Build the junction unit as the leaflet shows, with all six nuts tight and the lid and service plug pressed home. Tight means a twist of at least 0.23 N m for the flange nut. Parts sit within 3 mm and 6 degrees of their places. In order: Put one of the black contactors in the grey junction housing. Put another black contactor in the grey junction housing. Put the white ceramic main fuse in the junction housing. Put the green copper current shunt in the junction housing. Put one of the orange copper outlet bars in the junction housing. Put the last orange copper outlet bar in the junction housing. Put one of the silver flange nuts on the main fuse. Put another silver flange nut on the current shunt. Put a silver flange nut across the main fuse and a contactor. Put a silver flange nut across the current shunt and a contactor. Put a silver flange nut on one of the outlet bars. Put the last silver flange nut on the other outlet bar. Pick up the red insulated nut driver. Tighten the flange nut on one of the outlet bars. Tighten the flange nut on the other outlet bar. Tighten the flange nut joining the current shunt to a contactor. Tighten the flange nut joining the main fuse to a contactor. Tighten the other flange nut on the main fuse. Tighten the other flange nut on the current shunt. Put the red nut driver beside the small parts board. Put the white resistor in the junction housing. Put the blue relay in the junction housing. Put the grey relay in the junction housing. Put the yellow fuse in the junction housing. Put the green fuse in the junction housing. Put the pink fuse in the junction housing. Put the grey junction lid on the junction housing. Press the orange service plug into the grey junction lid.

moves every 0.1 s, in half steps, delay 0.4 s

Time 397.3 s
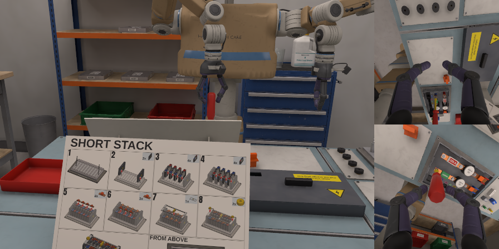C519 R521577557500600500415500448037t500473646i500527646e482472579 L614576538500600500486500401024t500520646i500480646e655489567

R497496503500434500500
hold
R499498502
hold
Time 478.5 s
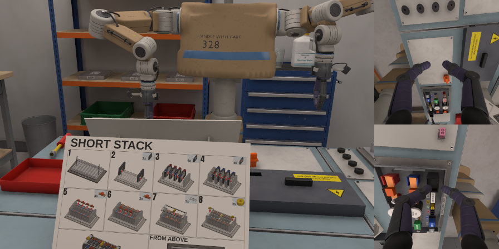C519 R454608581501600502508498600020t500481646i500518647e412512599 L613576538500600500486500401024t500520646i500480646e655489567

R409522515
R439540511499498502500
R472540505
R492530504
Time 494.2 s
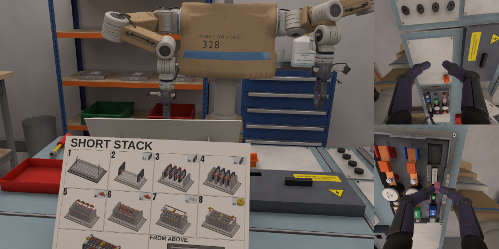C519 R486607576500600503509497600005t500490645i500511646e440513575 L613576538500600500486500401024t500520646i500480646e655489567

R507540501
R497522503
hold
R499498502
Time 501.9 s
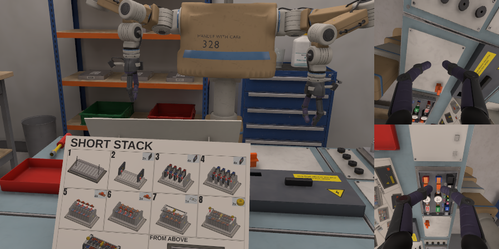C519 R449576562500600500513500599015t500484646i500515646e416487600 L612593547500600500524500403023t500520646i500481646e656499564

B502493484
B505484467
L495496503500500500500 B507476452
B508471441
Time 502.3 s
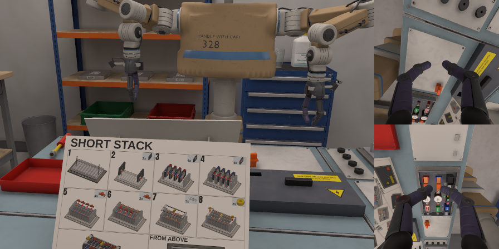C519 R449576562500600500514500599015t500484646i500515646e416487600 L612593546500600500524500403023t500520646i500481646e655499563

B509468435
B509467434
B508470439
B507476449
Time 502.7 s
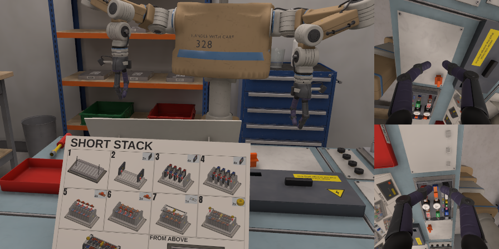C519 R430576574500600500527500596015t500484646i500515646e403488616 L590593537500600500511500401023t500520646i500481646e635499548

B505482462
B503489479
hold
hold
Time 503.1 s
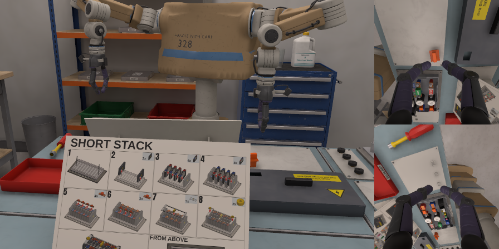C519 R407576594501600500543500590015t500484646i500515646e389487640 L558593529500600500493500400023t500520646i500481646e606499532

hold
hold
hold
hold
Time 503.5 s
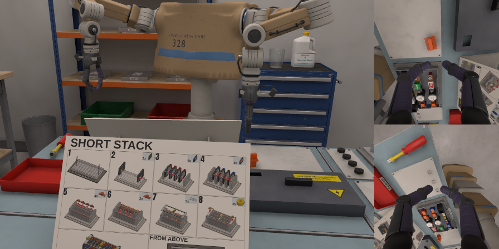C519 R404576598500600500547500588015t500484646i500515646e386487645 L552593528500600500489500401023t500520646i500481646e599499529

hold
hold
hold
hold
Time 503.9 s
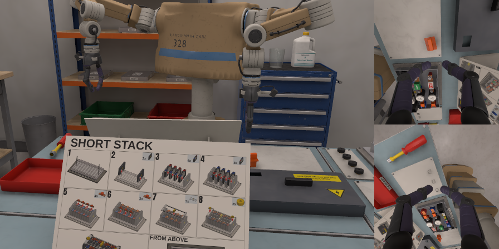C519 R404576598500600500547500588015t500484646i500515646e386487645 L551593528500600500489500401023t500520646i500481646e599499529

hold
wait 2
L514502483
L529508462
L548514436
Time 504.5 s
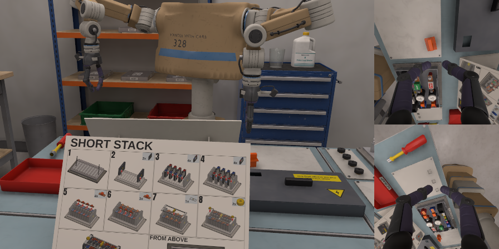C519 R404576598500600500547500588015t500484646i500515646e386487645 L552593528500600500489500401023t500520646i500481646e599499529

L562518416500498500500
L571522403
L575522398
L577522395
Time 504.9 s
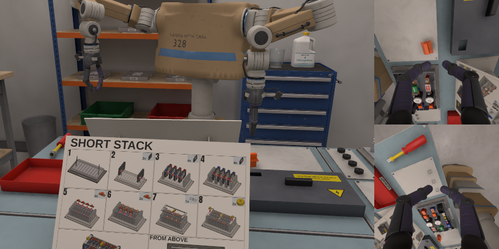C519 R404576598500600500547500588015t500484646i500515646e386487645 L557595520500600500489500401023t500520646i500481646e604501531

L573522400
L562518413496498499500e469528484
L548514433e466532485
L530516457
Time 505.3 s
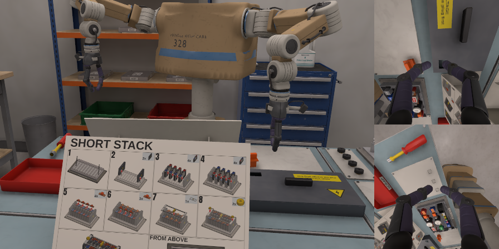C519 R404576598500600500547500588015t500484646i500515646e386487645 L573601498499600502490501400023t500520646i500481646e606505531

L515518479
L505514494
L499508502
L497504503
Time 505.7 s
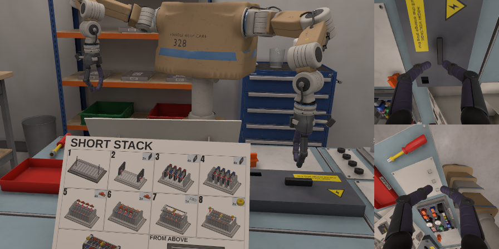C519 R404576598500600500547500588015t500484646i500515646e386487645 L583605482499600501491501400023t500520646i500481646e600510528

L500502503
hold
hold
hold
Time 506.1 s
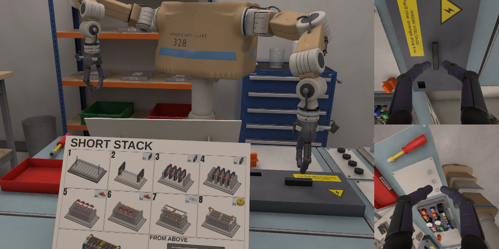C519 R404576598500600500547500588015t500484646i500515646e386487645 L584608481500600500491500400023t500520646i500481646e598512528

hold
L499496504
L496496505
L496494505
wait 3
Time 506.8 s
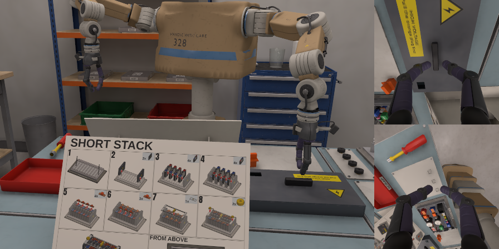C519 R404576598500600500547500588015t500484646i500515646e386487645 L584608481500600500491500400023t500520646i500481646e598513528

L501512506
L499526507
L496532507
L498532506
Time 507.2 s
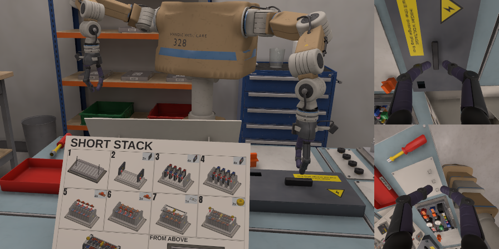C519 R404576598500600500547500588015t500484646i500515646e386487645 L584608481500600500491500400023t500520646i500481646e598512528

L499532504
L499528504500500500500
L499514504
hold
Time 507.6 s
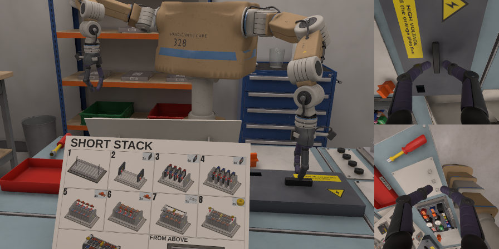C519 R404576598500600500547500588015t500484646i500515646e386487645 L583615482500600500491500400023t500520646i500481646e597517528

L500496503
hold
Lt500495500i500504500
hold
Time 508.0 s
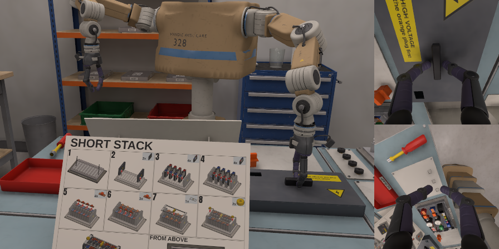C519 R404576598500600500547500588015t500484646i500515646e386487645 L583619482500600500491500400023t500520646i500481646e595520528

L502498504t500494500i500504500
Lt500495500i500504500
Lt500499499i500504500
Lt500498499i500501500
Lt500487494i500516493
L499498504t500475488i500531482
